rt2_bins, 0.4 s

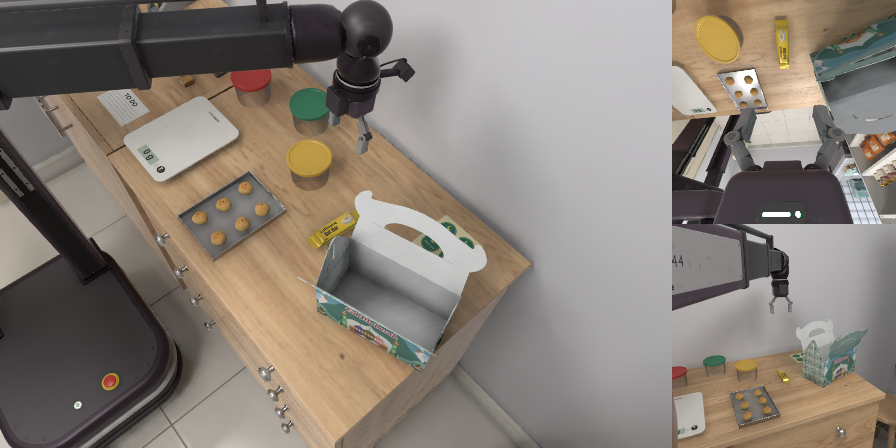R 493 650 1105, -1 -11 -99, 100 -9 0, 62. Camera 909 264 1744, -40 35 -85, 65 76 1

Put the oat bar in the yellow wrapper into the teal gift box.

0 128 128 96 126 128 128 30
